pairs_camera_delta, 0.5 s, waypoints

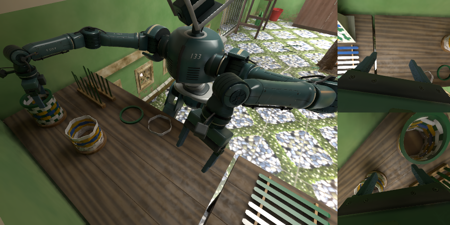R -582 -64 740, -12 70 70, -43 -67 60, 93. L 67 119 453, -32 80 50, -64 -57 51, 90. Base. Camera 732, 2 -68 -74

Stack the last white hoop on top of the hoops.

R: position x=+190 y=+30 z=+46 rotation rx=+0.1 ry=-2.1 rz=-2.5 grip=+1 | L: position x=+0 y=+0 z=+0 | base forward=+0 left=+0 turn_left=+0.0
